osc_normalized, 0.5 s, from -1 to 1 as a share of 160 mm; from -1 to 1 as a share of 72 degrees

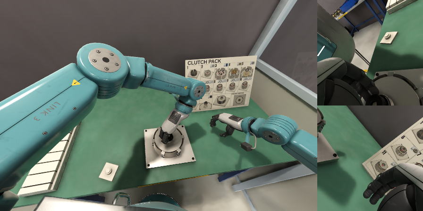R 445 -246 67, 10 6 -99, 85 52 12, 40, tips 15 19 124, 23 74 125, 7 74 125. L 375 -11 99, 0 0 -100, 85 -53 0, 30, tips 14 -23 125, 24 -67 126, 6 -68 126. Base. Camera 136 8 545, 67 7 -74, 10 -100 0

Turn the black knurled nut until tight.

[0.000, 0.000, 0.000, 0.000, 0.000, 0.000, 0.16, 0.000, 0.000, 0.000, 0.000, 0.000, 0.000, 0.000, 0.000, 0.000, -0.004, -0.003, -0.005, 0.000, -0.001, 0.526, 0.17, -0.002, 0.020, 0.001, 0.001, -0.050, 0.001, 0.000, -0.033, -0.001, 0.000, 0.000, 0.000]
